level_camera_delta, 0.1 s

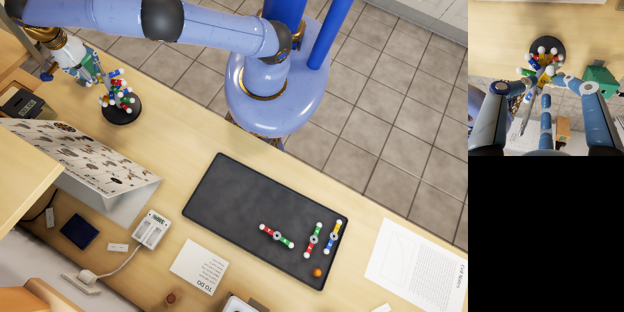R -384 755 562, 19 98 6, -55 5 84, 32, tips 0 -24 146, 21 12 147, -21 12 146. Base. Camera 961, 5 92 38, 100 -6 0

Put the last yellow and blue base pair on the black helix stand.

R494476486500500500501t500500500i500500500m500500500 B500500500
